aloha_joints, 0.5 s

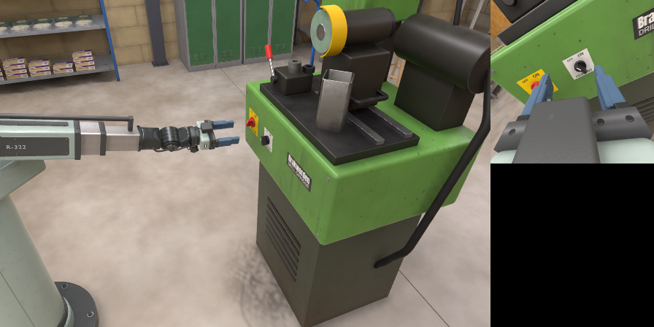R joints -47 76 49 83 31 12 -13, 634 591 836, 76 65 -6, 61 -74 -28, 66. Camera 1096 -383 1494, -32 74 -59, 92 40 1
[-0.820, 1.329, 0.049, 0.083, 0.536, 0.213, -0.232, 0.70]

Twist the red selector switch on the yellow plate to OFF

[-0.979, 1.261, 0.084, 0.117, 0.600, 0.376, -0.046, 0.70]
